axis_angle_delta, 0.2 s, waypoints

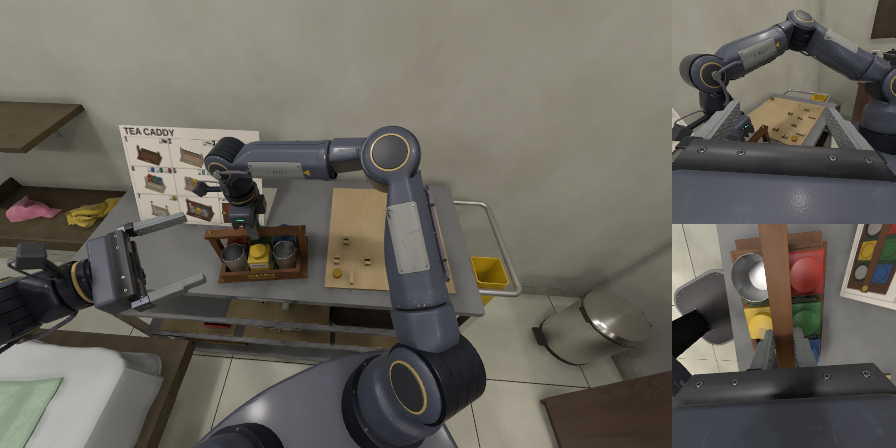R 520 -5 141, 0 0 -100, 94 -33 0, 23. L 364 96 329, 11 -99 -7, -98 -9 -20, 110. Base. Camera 43 -29 690, 58 -25 -77, -39 -92 0

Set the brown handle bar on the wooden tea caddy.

right position: 0.0 0.0 -0.3; rotation: -0.39 -0.28 0.88 0.3; gripper: 0.0
left position: 0.0 0.0 0.0; rotation: 0.43 -0.90 -0.03 0.1
base: 0.0 -0.1 0.0
